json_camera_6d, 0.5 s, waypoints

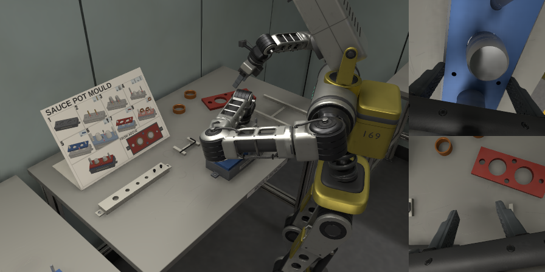R 145 -224 1571, -40 55 73, 54 -50 68, 60. L 129 40 1436, -1 80 60, 75 41 -53, 98. Base. Camera 944, 1 -80 -60
{"right": {"position": [0.145, -0.224, 1.571], "rotation": [-0.740, -0.666, 0.098, 0.540, -0.501, 0.676], "gripper": 0.060}, "left": {"position": [0.129, 0.040, 1.436], "rotation": [0.666, -0.441, 0.602, 0.746, 0.406, -0.528], "gripper": 0.098}, "base": [0.000, 0.000, 0.000]}

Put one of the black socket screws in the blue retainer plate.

{"right": {"position": [0.146, -0.224, 1.571], "rotation": [-0.740, -0.666, 0.098, 0.541, -0.501, 0.676], "gripper": 0.060}, "left": {"position": [0.129, 0.027, 1.425], "rotation": [0.652, -0.445, 0.614, 0.758, 0.400, -0.515], "gripper": 0.108}, "base": [0.000, 0.000, 0.000]}
